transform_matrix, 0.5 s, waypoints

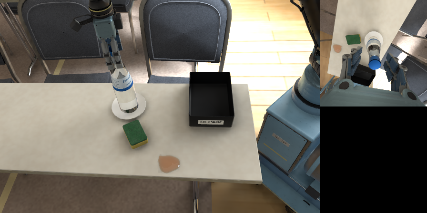R 697 679 279, 0 0 -100, 83 -56 0, 75. Camera 58 965 872, 50 -34 -79, -65 -76 -8
matrix: 0.558 0.830 -0.003 0.697 0.830 -0.558 -0.004 0.679 -0.005 0.000 -1.000 0.279; gripper: 0.075

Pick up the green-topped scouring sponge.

matrix: 0.557 0.830 -0.004 0.697 0.830 -0.557 -0.006 0.679 -0.007 0.000 -1.000 0.279; gripper: 0.095
